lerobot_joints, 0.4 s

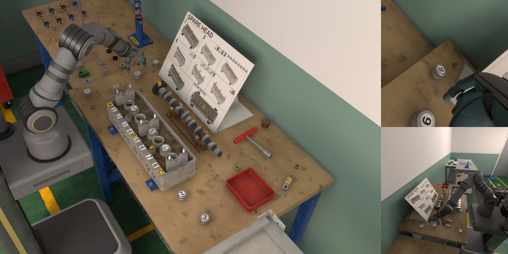R joints 0 36 40 100 -76 39 85, 520 235 55, -1 -1 -100, 100 1 -1, 43, tips 12 1 104, 13 76 105, 5 37 62. Torso joints 488. Base. Camera -42 -1031 1101, 39 58 -72, 84 -54 2
{"j1.pos": 0.4, "j2.pos": 36.5, "j3.pos": 40.3, "j4.pos": 100.4, "j5.pos": -76.1, "j6.pos": 39.3, "j7.pos": 85.1, "grip.pos": 53, "thumb_x.pos": 12.4, "thumb_y.pos": 1.4, "thumb_z.pos": 104.2, "index_x.pos": 12.9, "index_y.pos": 76.3, "index_z.pos": 105.4, "middle_x.pos": 5.1, "middle_y.pos": 37.0, "middle_z.pos": 62.0, "t1.pos": 487.6, "forward.pos": 0.0, "left.pos": 0.0, "turn_left.pos": 0.0}

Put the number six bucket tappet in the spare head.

{"j1.pos": -1.6, "j2.pos": 38.7, "j3.pos": 37.6, "j4.pos": 101.0, "j5.pos": -80.6, "j6.pos": 37.3, "j7.pos": 90.0, "grip.pos": 37, "thumb_x.pos": 13.4, "thumb_y.pos": 7.2, "thumb_z.pos": 104.2, "index_x.pos": 12.9, "index_y.pos": 70.8, "index_z.pos": 105.4, "middle_x.pos": 5.1, "middle_y.pos": 37.0, "middle_z.pos": 62.1, "t1.pos": 487.6, "forward.pos": 0.0, "left.pos": 0.2, "turn_left.pos": 0.0}
